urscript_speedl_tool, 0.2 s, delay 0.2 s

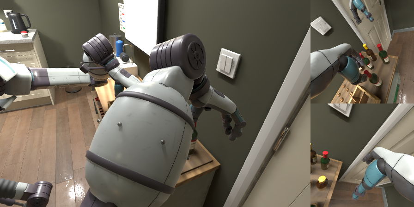R 158 329 363, 0 100 0, 99 0 17, 119, tips 21 -13 152, 30 130 154, 6 130 155. L -80 393 572, 5 100 -1, -96 5 27, 34, tips 21 -31 153, 30 -85 155, 5 -86 154. Base. Camera 1397, 2 54 84, 100 -4 0

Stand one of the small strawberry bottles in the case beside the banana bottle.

speedl(in_tool([0.000, 0.000, 0.000, 0.00, 0.00, 0.00]), a=5) # right
rq_move(0) # right
set_thumb([0.000, 0.000, 0.000]) # right
set_index([0.000, 0.000, 0.000]) # right
set_middle([0.000, 0.000, 0.000]) # right
speedl(in_tool([0.001, 0.001, 0.020, 0.00, 0.00, 0.00]), a=5) # left
rq_move(182) # left
set_thumb([0.000, 0.000, 0.000]) # left
set_index([0.000, 0.000, 0.000]) # left
set_middle([0.000, 0.000, 0.000]) # left
set_base([0.000, 0.000, 0.00])
